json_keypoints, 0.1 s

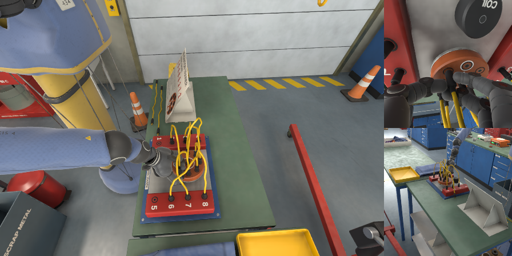R 671 -426 115, 41 31 -86, -31 93 19, 0, tips 0 -13 158, 15 18 163, -15 0 155. Base. Camera 793 -788 808, -13 65 -75, 98 18 -1
{"arm": {"points": [622.2, -463.3, 217.7, 674.4, -435.6, 112.8, 668.2, -417.0, 116.5], "thumb": [0.0, -12.5, 157.7], "index": [15.2, 17.9, 162.8], "middle": [-15.2, -0.1, 155.2]}, "base": [0.0, 0.0, 0.000]}

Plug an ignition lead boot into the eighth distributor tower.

{"arm": {"points": [622.2, -463.4, 206.3, 674.4, -435.8, 101.3, 668.2, -417.2, 105.0], "thumb": [0.0, 4.5, 146.1], "index": [15.2, -4.6, 150.6], "middle": [-15.2, -4.5, 152.3]}}
